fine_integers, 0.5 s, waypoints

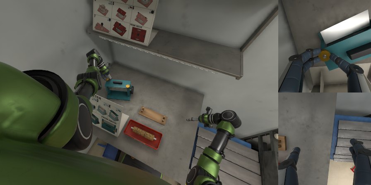R 518 -239 1004, 17 0 -98, 17 -98 3, 126, tips 0 -75 146, 12 74 147, -12 74 147. L 556 564 1019, 0 0 -100, -18 -98 0, 20, tips 0 21 144, 12 -18 146, -12 -16 146. Base. Head 26 57. Camera 97 32 1808, 49 23 -84, 44 -90 0
51753,-23857,100351,31024,2716,2733,12610,0,-7485,14559,1151,7365,14673,-1152,7364,14674,55615,56392,101909,31286,-2796,6,2015,0,2054,14393,1151,-1764,14590,-1152,-1577,14558,0,0,0,4505,9990

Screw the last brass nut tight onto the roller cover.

51770,-23857,100345,31032,2715,2736,12610,0,-7483,14560,1151,7361,14675,-1152,7361,14675,55649,56396,101993,31282,-2801,4,3959,0,3201,14443,1152,-2814,14623,-1152,-2957,14603,11,-1,-1,4477,9987
